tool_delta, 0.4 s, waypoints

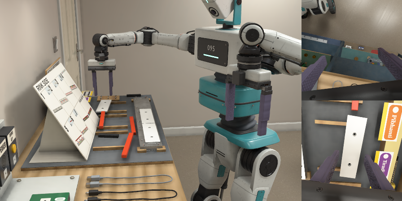R -238 439 1632, 0 100 0, -100 0 -1, 62. L 272 351 946, 0 100 0, 44 0 -90, 128. Base. Camera 531, 0 28 96, 100 1 0

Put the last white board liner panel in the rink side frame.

R500500555500500501500 L500500500 B500500500
